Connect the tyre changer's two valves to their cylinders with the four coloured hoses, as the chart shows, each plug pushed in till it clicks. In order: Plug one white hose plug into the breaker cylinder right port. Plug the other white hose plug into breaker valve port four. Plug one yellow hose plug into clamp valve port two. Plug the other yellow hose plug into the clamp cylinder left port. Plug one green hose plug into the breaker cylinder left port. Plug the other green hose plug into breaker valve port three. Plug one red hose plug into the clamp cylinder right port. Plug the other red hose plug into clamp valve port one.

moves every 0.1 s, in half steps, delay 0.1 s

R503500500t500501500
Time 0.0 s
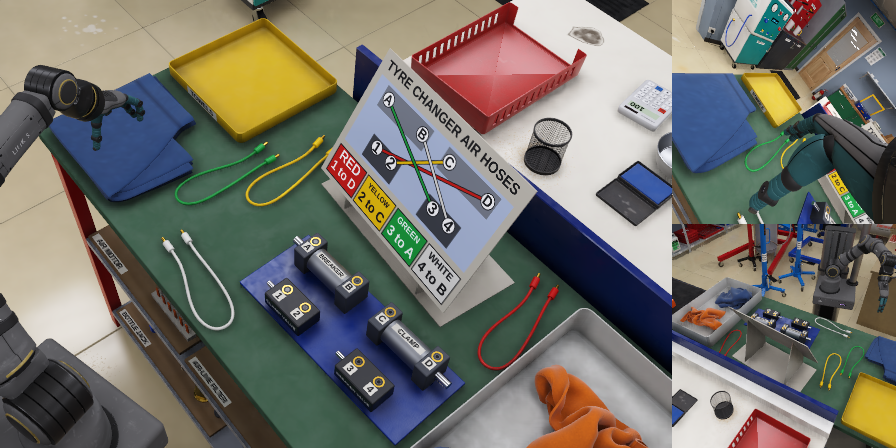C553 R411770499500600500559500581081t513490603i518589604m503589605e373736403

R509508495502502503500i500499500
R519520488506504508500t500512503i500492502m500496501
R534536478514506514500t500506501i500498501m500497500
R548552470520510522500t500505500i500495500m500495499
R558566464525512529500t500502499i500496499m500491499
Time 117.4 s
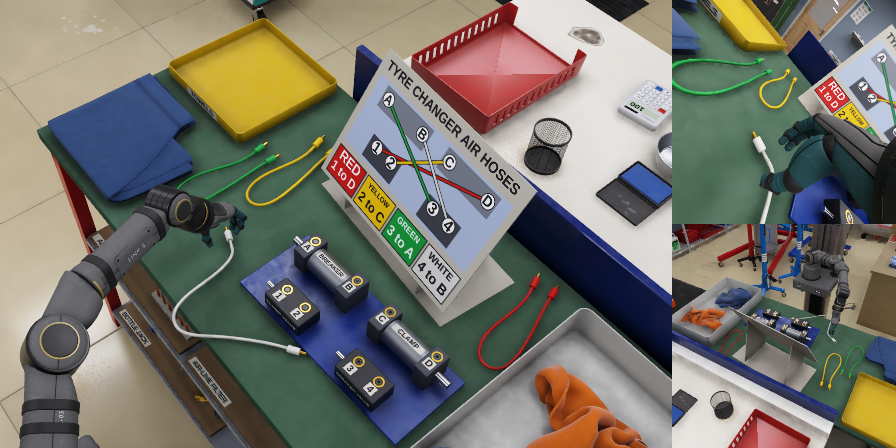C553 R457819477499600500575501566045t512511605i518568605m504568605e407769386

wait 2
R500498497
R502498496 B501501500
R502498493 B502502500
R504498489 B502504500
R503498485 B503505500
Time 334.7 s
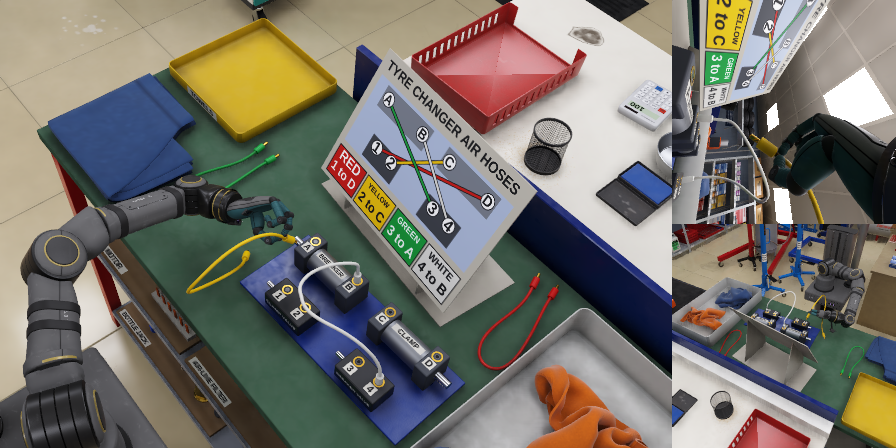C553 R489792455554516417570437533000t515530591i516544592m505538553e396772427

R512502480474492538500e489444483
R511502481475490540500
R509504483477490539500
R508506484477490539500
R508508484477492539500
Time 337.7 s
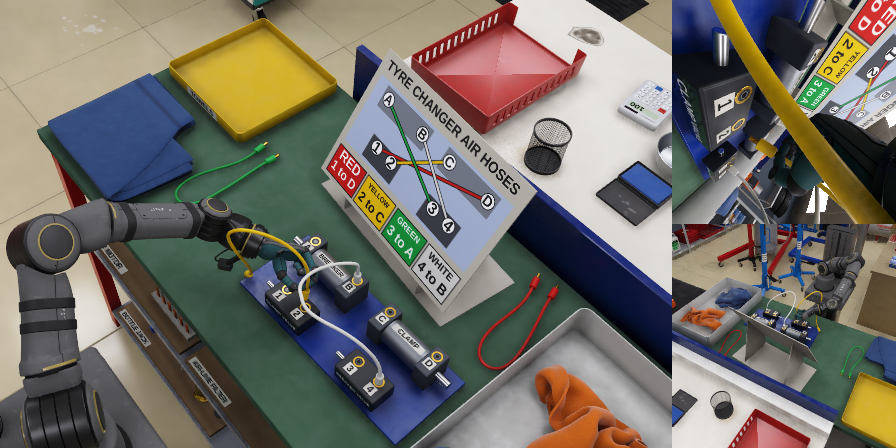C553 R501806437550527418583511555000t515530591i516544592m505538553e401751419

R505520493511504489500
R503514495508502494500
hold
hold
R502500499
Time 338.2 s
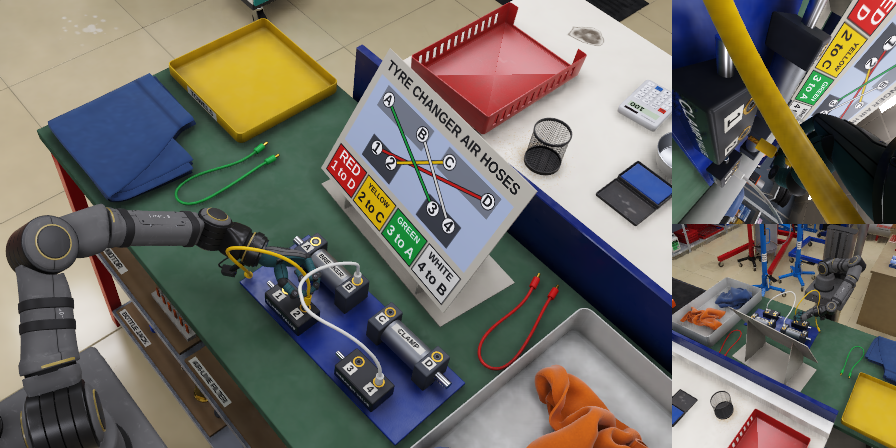C553 R502809436551529419585502553000t515530591i516544592m505538553e398756422

hold
hold
hold
hold
hold
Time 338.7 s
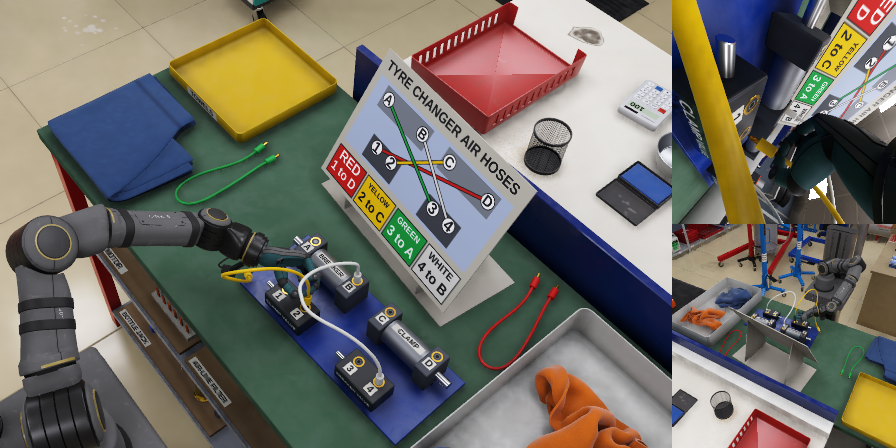C553 R502809437551530419585502553000t515530591i516544592m505538553e398756422

hold
hold
hold
R500500497499500496500
R499502498498502491500
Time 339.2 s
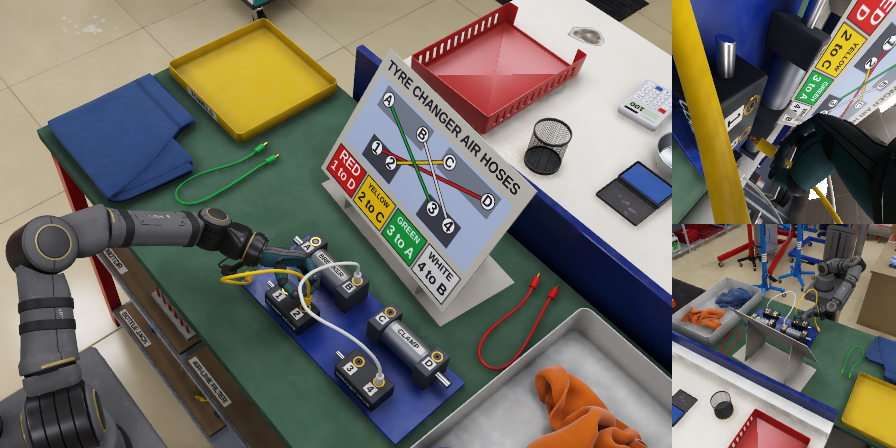C553 R502809437551530419585502553000t515530591i516544592m505538553e398756421

R496502498497502490500
R496504501497502490500
R497504500
R499506498
R500506497
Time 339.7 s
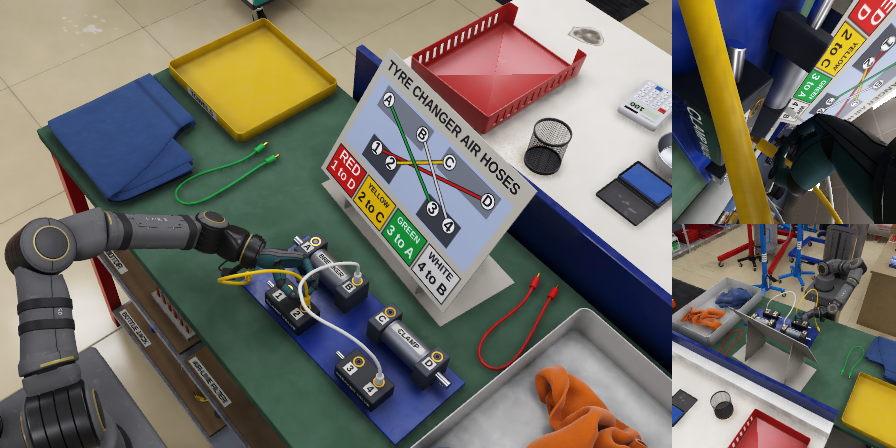C553 R501810437551525418585498553000t515530591i516544592m505538553e397759423

R500506497
R502506499
R502506499
R502506499
R502506499
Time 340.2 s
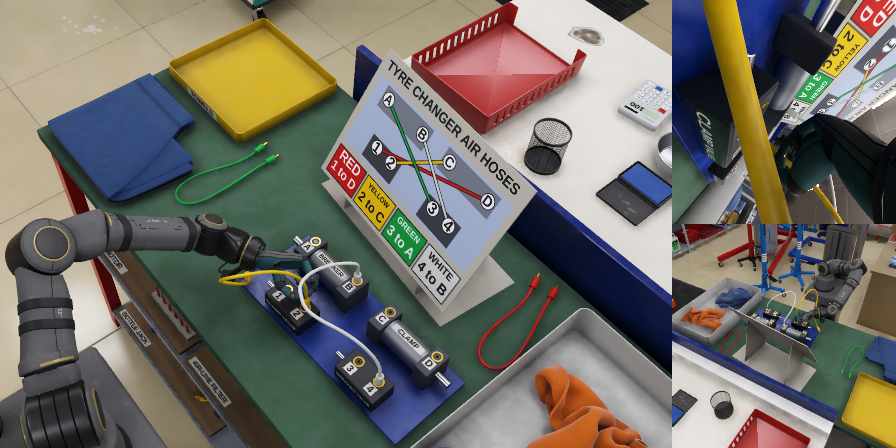C553 R501811436551525418585497553000t515530591i516544592m505538553e396760423

hold
R502500499
R502498499
hold
hold
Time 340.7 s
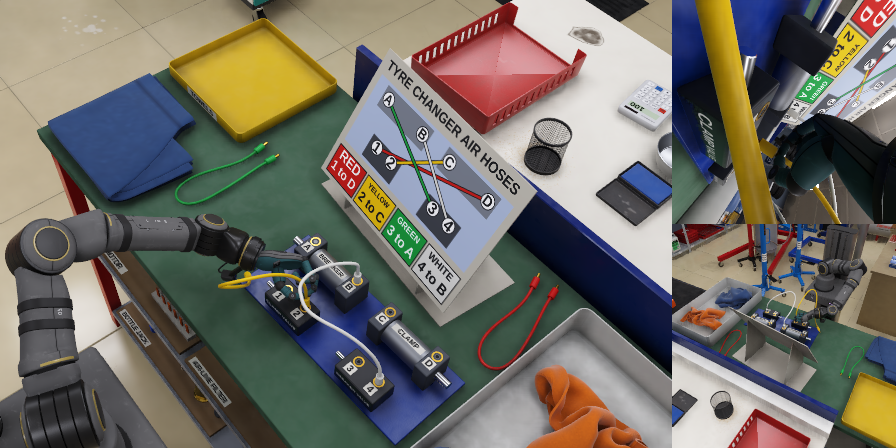C553 R501811436551525418585497553000t515530591i516544592m505538553e396760423

hold
hold
hold
hold
hold
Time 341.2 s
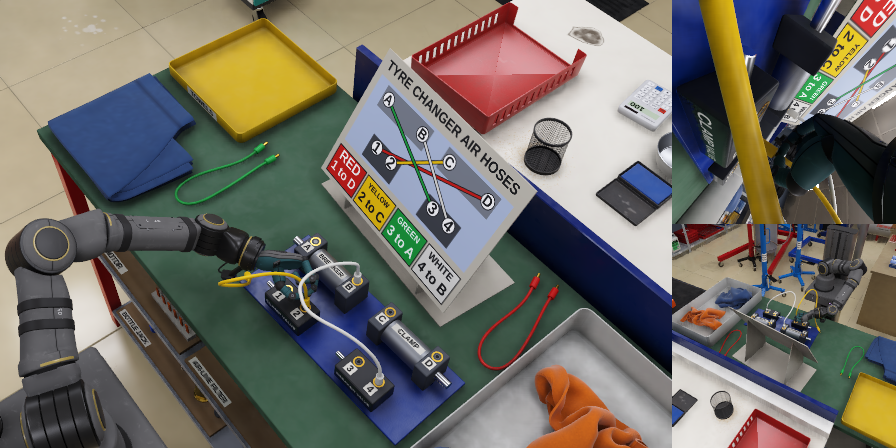C553 R501811436551525418585497553000t515530591i516544592m505538553e396760423

hold
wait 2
R503498500
hold
R503500500
hold
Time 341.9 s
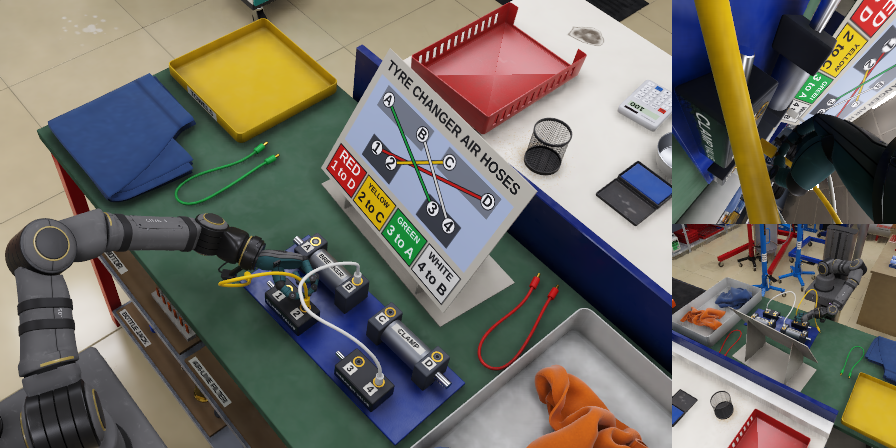C553 R501811437551525418585498553000t515530591i516544592m505538553e396760423

R502502499
R502502499
R502504499
R500504500
hold
R501502502
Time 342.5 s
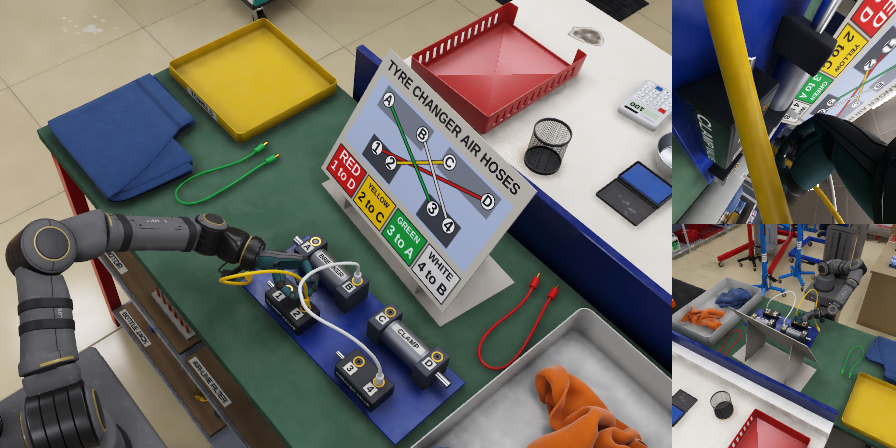C553 R501811437551525418585497553000t515530591i516544592m505538553e396760423

R506502501
R506502498
R505504496
R502504496
R500504497
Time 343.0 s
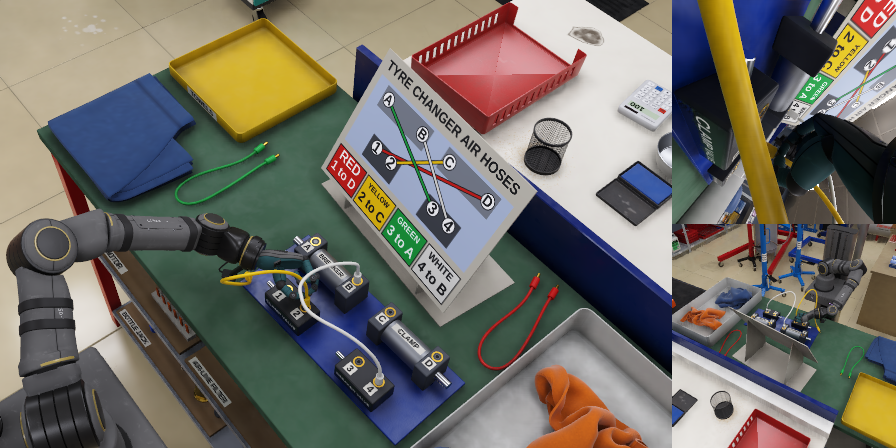C553 R501811437551525418585497552000t515530591i516544592m505538553e397761423

hold
R502500499
hold
hold
hold
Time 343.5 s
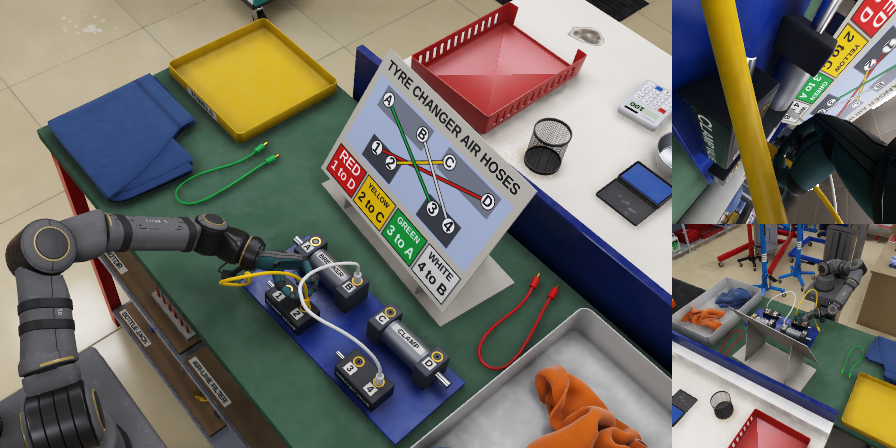C553 R501811437551525418585497553000t515530591i516544592m505538553e396760423

hold
hold
R502500499
R502498499
R502496499
R502494499
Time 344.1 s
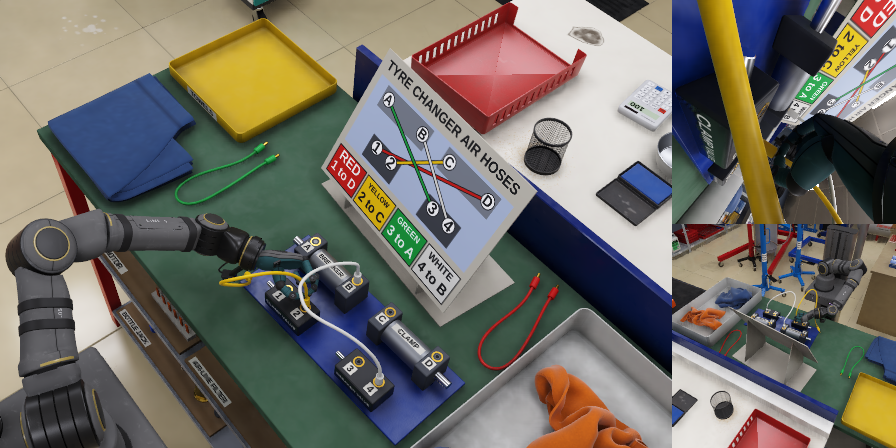C553 R501811437551525418585497553000t515530591i516544592m505538553e396760423

hold
hold
hold
hold
hold
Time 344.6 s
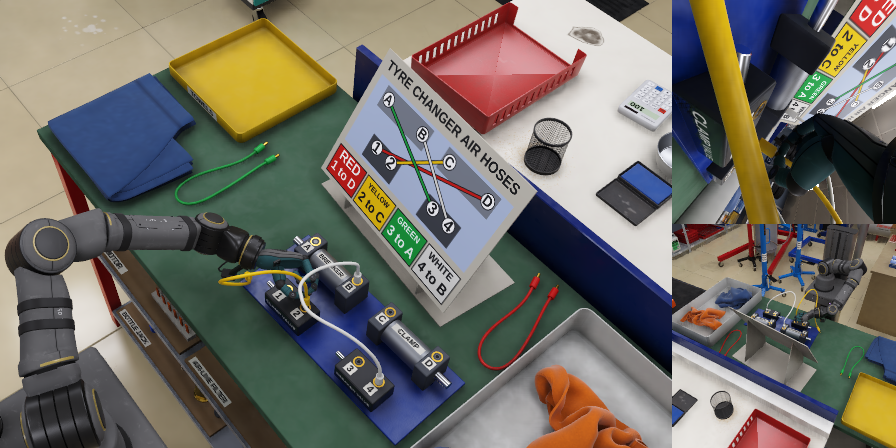C553 R501811437551525418585497553000t515530591i516544592m505538553e396760423

R504500499
hold
R506500498
hold
R503498498
hold
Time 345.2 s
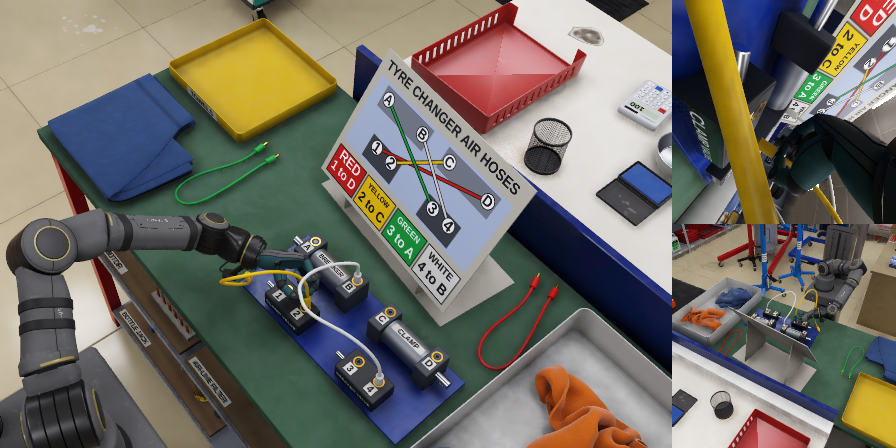C553 R502811437551525418585497553000t515530591i516544592m505538553e397760423

R502500499
hold
R503502498
R505502496
R504502499
R503502500
R498502501
hold
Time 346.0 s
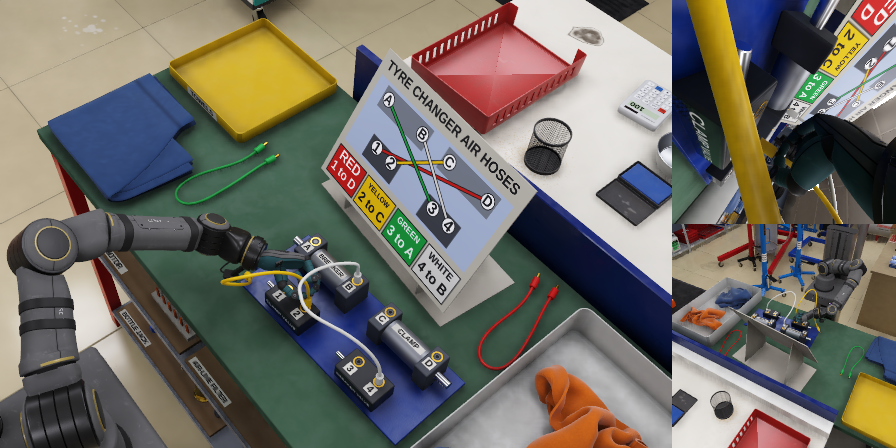C553 R502811437551525418585497553000t515530591i516544592m505538553e397760423

hold
R502502499
R503502498
hold
hold
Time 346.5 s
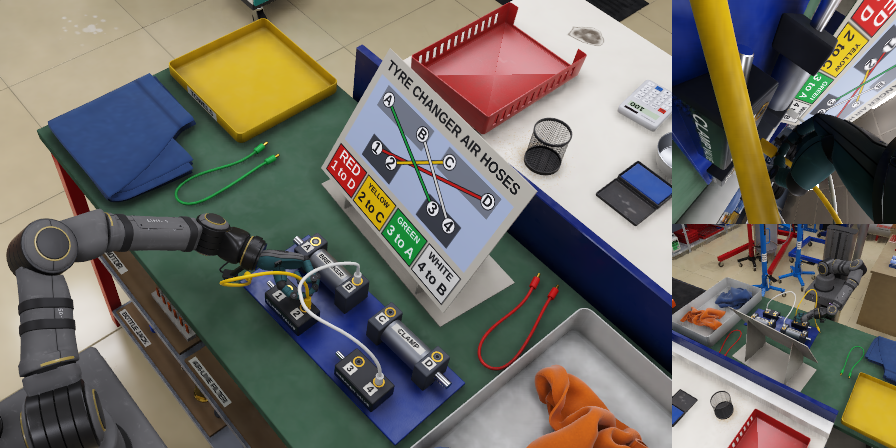C553 R502811437551525418585497553000t515530591i516544592m505538553e397761423

hold
hold
hold
hold
R502500499500494500500
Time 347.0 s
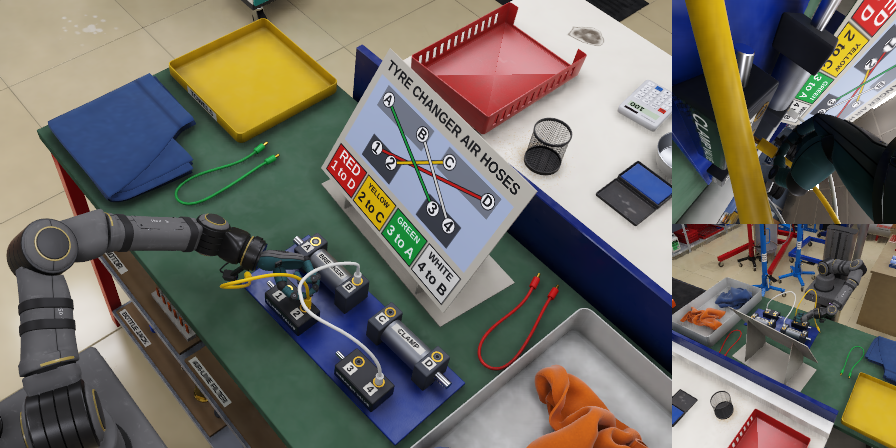C553 R502811437551525418585497553000t515530591i516544592m505538553e397761423

R500502500500486500500
R499500498500478500500
R498500497500470500500
R498500497500464500500
R496502498500462500500
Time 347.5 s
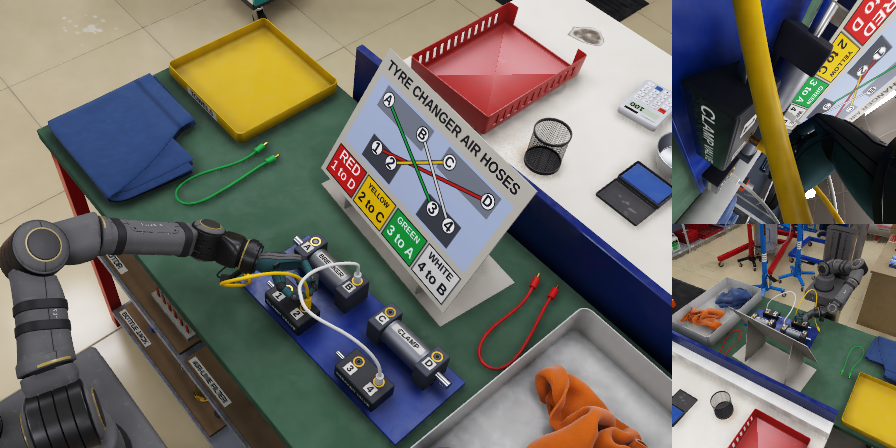C553 R502811437559525423580497560000t515530591i516544592m505538553e393761422

R496502498500464500500
R496502498501468502500
R498502497501474502500
R498502497498480501500
R499502498500486500500
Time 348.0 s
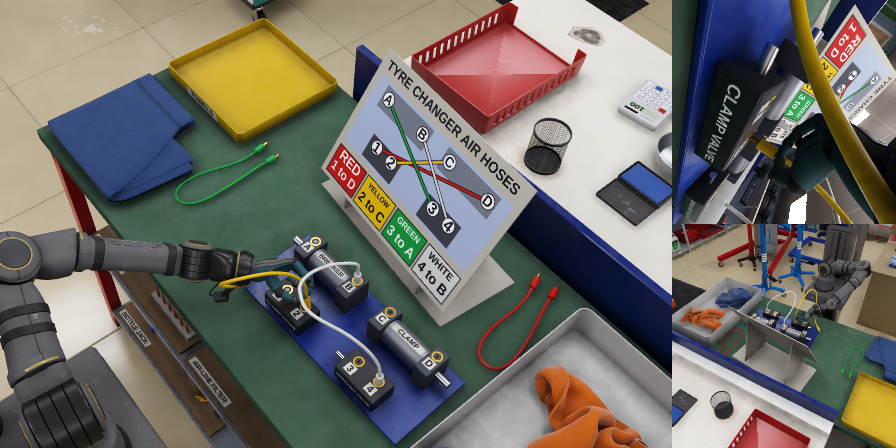C553 R501811437576525440563497578000t515530591i516544592m505538553e381768420

hold
hold
hold
hold
hold
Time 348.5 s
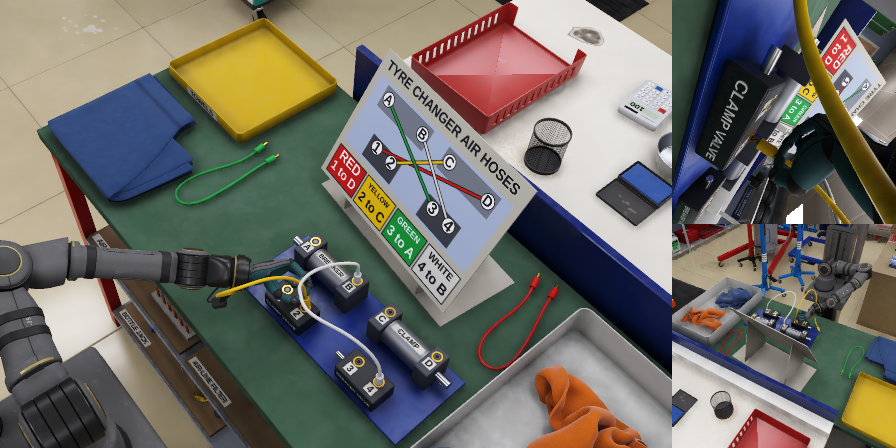C553 R501811437579525443559497581000t515530591i516544592m505538553e379771420

R504500499498504501500
R504500499500510503500
R506500501500516503500
R506500501500524503500
R506500501500528503500
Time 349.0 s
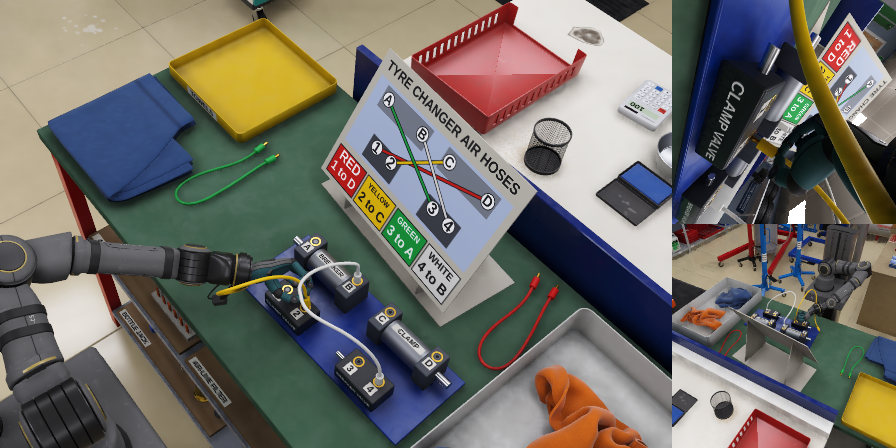C553 R501811437575525440563498578000t515530591i516544592m505538553e381768420

R504500502501528504500
R503500500
R502500499502504503500
R502500499502488503500
R500500497502476503500
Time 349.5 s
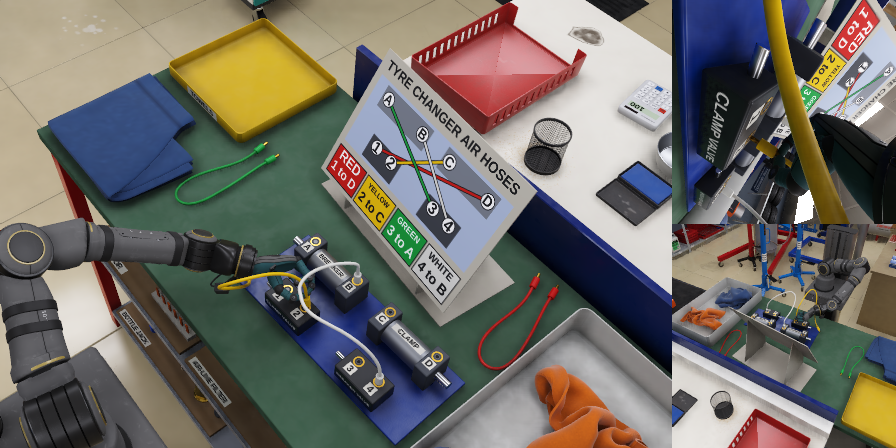C553 R501811437567527431572499570000t515530591i516544592m505538553e388760420

R499500498502470503500
R499498498502468503500
hold
R502500499500496503500
R504500499498514501500
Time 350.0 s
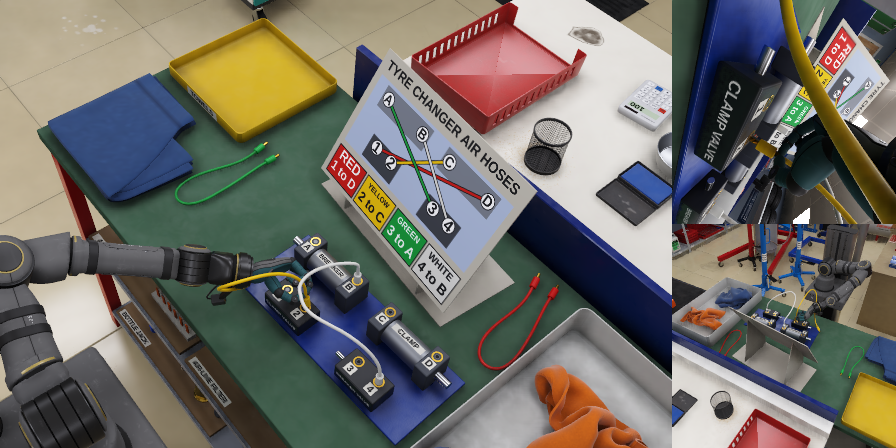C553 R501811437578529444559499581000t515530591i516544592m505538553e380767419

R506500501498526501500
R504500499498530501500
R503500500498526501500
R502500499500518500500
R502500499500510500500
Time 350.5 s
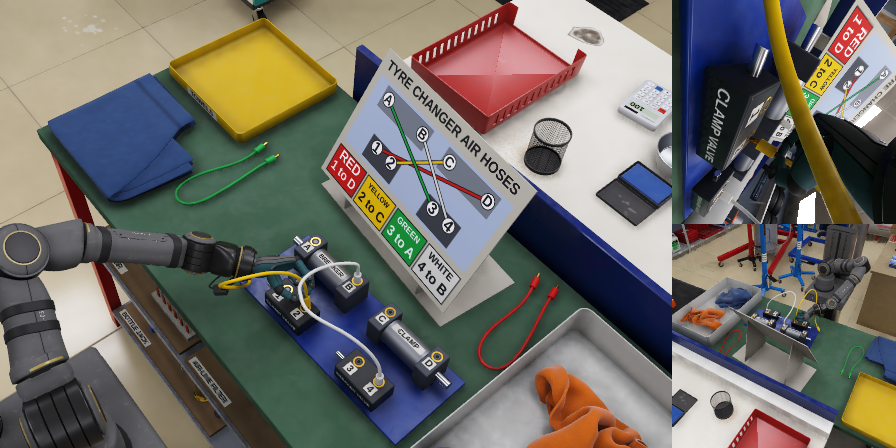C553 R501811437568529433570500571000t515530591i516544592m505538553e387759420

hold
hold
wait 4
R502500499500498500500
R502498499500492500500
R502498499500484500500
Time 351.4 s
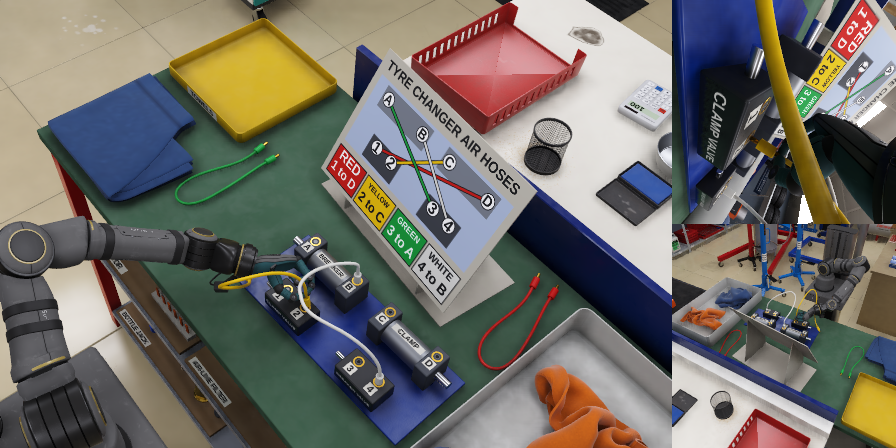C553 R501811437567529431572499569000t515530591i516544592m505538553e389759420

R499500498500476500500
R499500498500474500500
R499500498500478500500
R499500498500490500500
R502500499500506500500
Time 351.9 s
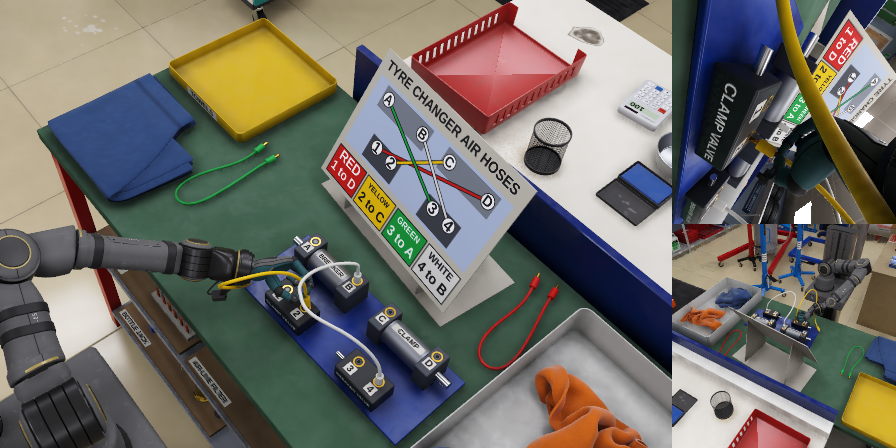C553 R501811438575529440562499578000t515530591i516544592m505538553e383764419

R503500500500522500500
R504500499501534502500
R504500499501538502500
R503500500500538503500
R503500500498532501500
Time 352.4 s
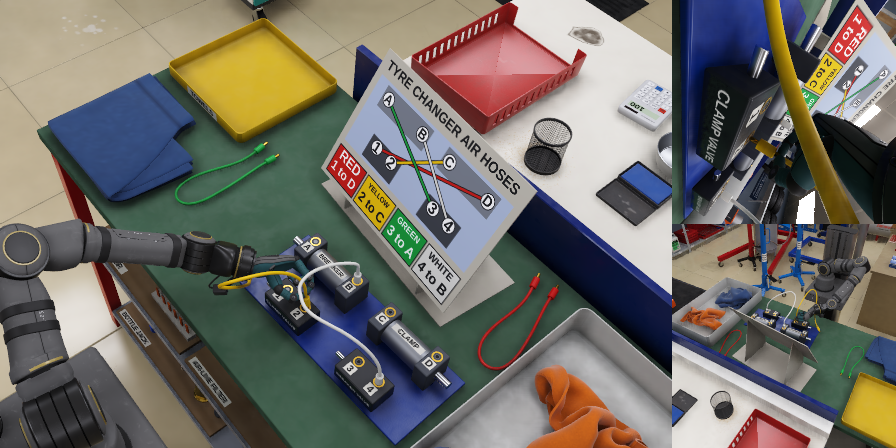C553 R501811437567529432571499570000t515530591i516544592m505538553e388759420

R502500499500522500500
R502500499500508500500
R499500498500492500500
R499500498500480500500
R499500498500472500500
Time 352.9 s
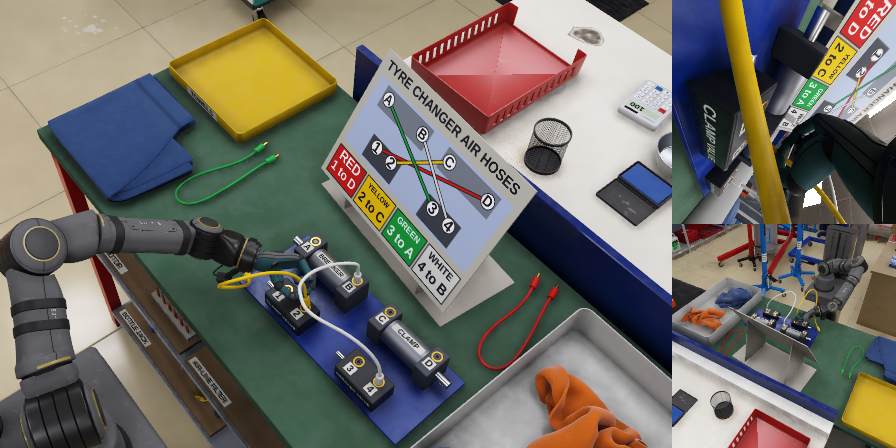C553 R501811437558529424580500561000t515530591i516544592m505538553e393757421

R500500497500474500500
hold
hold
hold
hold
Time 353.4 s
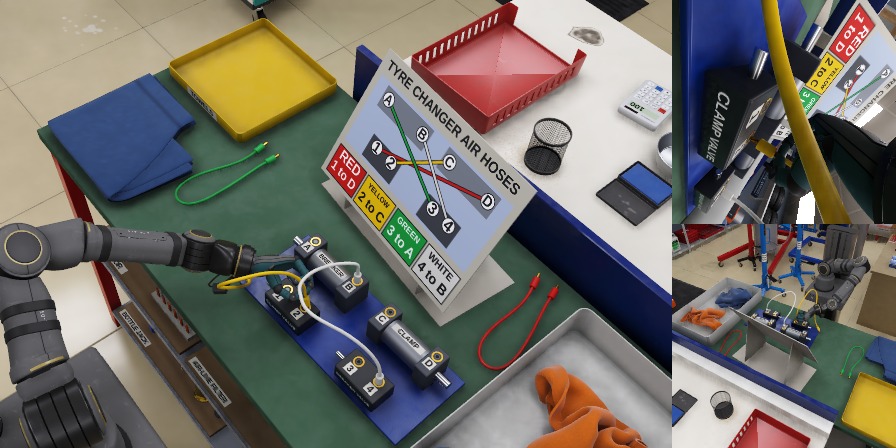C553 R501811437568528433570499571000t515530591i516544592m505538553e387759420

hold
R502498499
hold
hold
hold
hold
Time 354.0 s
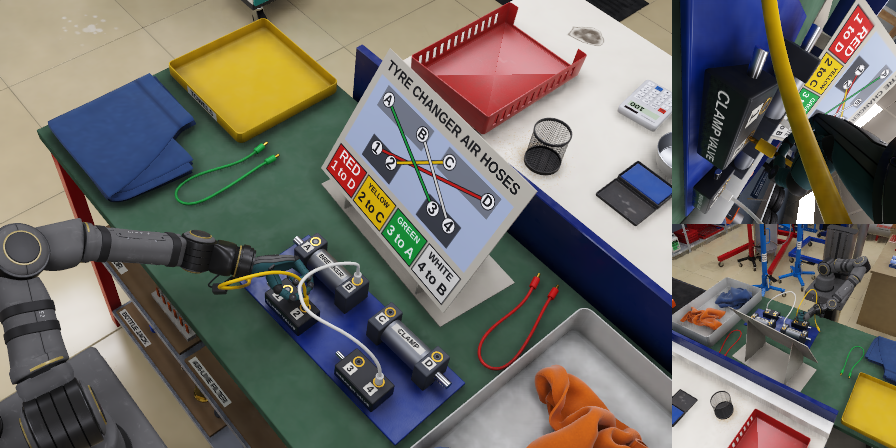C553 R501811437568529433570499571000t515530591i516544592m505538553e387759420

hold
hold
R503500500
hold
hold
R503502500
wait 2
